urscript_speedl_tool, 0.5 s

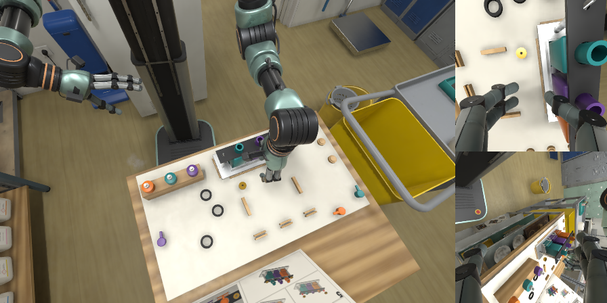R -267 496 363, 74 65 16, 65 -76 10, 126, tips 0 -75 146, 12 74 147, -12 74 147. L 136 564 190, -1 100 1, -19 -1 98, 36, tips 0 28 145, 12 -26 147, -12 -26 146. Base. Camera 692, 5 92 38, 100 -5 0

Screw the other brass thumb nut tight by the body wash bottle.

speedl(in_tool([0.000, -0.001, 0.000, 0.00, 0.00, 0.00]), a=5) # right
rq_move(0) # right
set_thumb([0.000, 0.000, 0.000]) # right
set_index([0.000, 0.000, 0.000]) # right
set_middle([0.000, 0.000, 0.000]) # right
speedl(in_tool([0.086, -0.030, 0.033, 0.01, 0.00, -1.54]), a=5) # left
rq_move(181) # left
set_thumb([0.000, 0.000, 0.000]) # left
set_index([0.000, 0.000, 0.000]) # left
set_middle([0.000, 0.000, 0.000]) # left
set_base([0.000, 0.000, 0.000])
